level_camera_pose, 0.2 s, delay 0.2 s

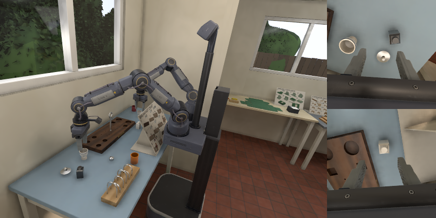R -140 537 1298, 1 100 0, 91 0 -42, 58. L -365 544 741, 0 100 0, 6 0 -100, 55. Base. Camera 721, 4 37 93, 99 -11 0
R465634575501600500591500458058 L409636435500600500506500400055 B500500500

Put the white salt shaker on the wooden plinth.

R466651571500600500591500458055 L409650426501600500524500403055
